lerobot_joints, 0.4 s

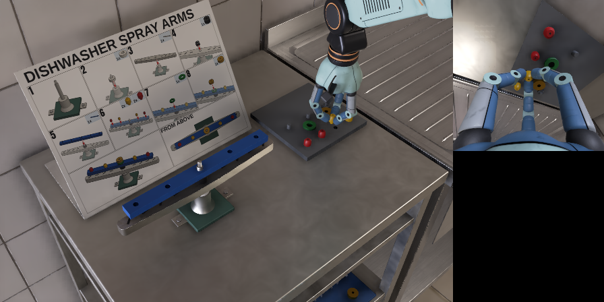R joints 2 35 84 0 54 -12, 558 -20 55, 0 -1 -100, 99 17 0, 10, tips 0 -13 145, 12 7 145, -11 6 145. Torso joints 280. Camera -117 537 775, 66 -29 -70, -42 -91 -2
{"j1.pos": 1.9, "j2.pos": 34.6, "j3.pos": 83.6, "j4.pos": -0.1, "j5.pos": 54.0, "j6.pos": -11.7, "grip.pos": 7, "thumb_x.pos": 0.0, "thumb_y.pos": -13.0, "thumb_z.pos": 145.2, "index_x.pos": 11.7, "index_y.pos": 6.7, "index_z.pos": 145.3, "middle_x.pos": -11.0, "middle_y.pos": 6.2, "middle_z.pos": 145.3, "t1.pos": 280.0}

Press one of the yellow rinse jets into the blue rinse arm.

{"j1.pos": -5.7, "j2.pos": 29.1, "j3.pos": 84.6, "j4.pos": -0.8, "j5.pos": 58.7, "j6.pos": -4.8, "grip.pos": 0, "thumb_x.pos": 0.0, "thumb_y.pos": 0.2, "thumb_z.pos": 138.1, "index_x.pos": -5.6, "index_y.pos": -3.3, "index_z.pos": 134.0, "middle_x.pos": 6.9, "middle_y.pos": -3.9, "middle_z.pos": 133.5, "t1.pos": 280.0}
